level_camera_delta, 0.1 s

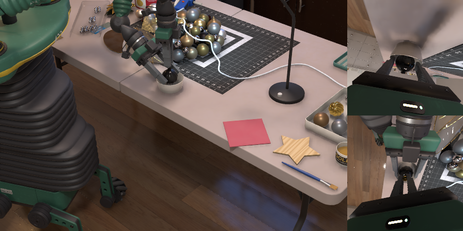R -55 1031 1704, 0 100 0, 30 0 95, 14. L -52 1092 1707, 67 58 -47, 58 0 82, 67. Base. Camera 1882, -2 60 80, 100 4 0

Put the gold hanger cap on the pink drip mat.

R498486492500500500486 L500500500500500500506
